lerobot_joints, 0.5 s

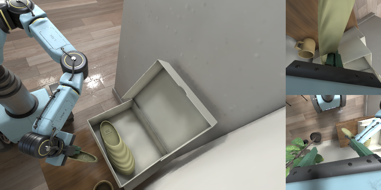R joints 130 4 -87 55 -58 115 -120, 422 -16 1169, 0 0 -100, 0 100 0, 110. L joints 84 20 -90 69 64 -100 90, 570 202 785, 11 42 -90, -67 70 24, 3. Torso joints 130. Camera 766 220 1531, -33 43 -84, 54 82 20
{"right_j1.pos": 129.7, "right_j2.pos": 3.7, "right_j3.pos": -87.4, "right_j4.pos": 55.3, "right_j5.pos": -57.9, "right_j6.pos": 115.2, "right_j7.pos": -120.1, "right_grip.pos": 100, "left_j1.pos": 84.2, "left_j2.pos": 19.8, "left_j3.pos": -90.4, "left_j4.pos": 69.1, "left_j5.pos": 64.4, "left_j6.pos": -100.5, "left_j7.pos": 89.5, "left_grip.pos": 2, "t1.pos": 129.8}

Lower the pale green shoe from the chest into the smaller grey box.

{"right_j1.pos": 129.8, "right_j2.pos": 3.6, "right_j3.pos": -87.4, "right_j4.pos": 55.1, "right_j5.pos": -57.9, "right_j6.pos": 115.3, "right_j7.pos": -120.2, "right_grip.pos": 100, "left_j1.pos": 92.8, "left_j2.pos": 22.3, "left_j3.pos": -91.1, "left_j4.pos": 60.9, "left_j5.pos": 64.2, "left_j6.pos": -96.8, "left_j7.pos": 59.0, "left_grip.pos": 0, "t1.pos": 129.6}
